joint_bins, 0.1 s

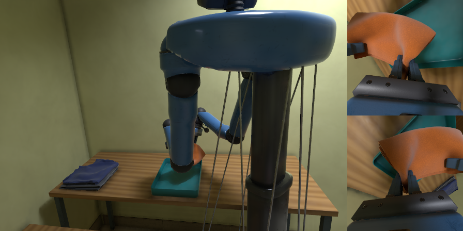R joints 10 13 95 21 -106 -15, 521 -213 181, 7 34 -94, -21 92 32, 19. L joints -29 12 97 10 -90 39, 494 -59 181, 19 -30 -93, -11 94 -33, 19. Torso joints 786. Base. Camera -468 688 746, 76 -59 -25, -63 -78 -7

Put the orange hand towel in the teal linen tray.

125 130 126 128 128 124 41 128 126 131 126 126 134 43 128 128 128 128
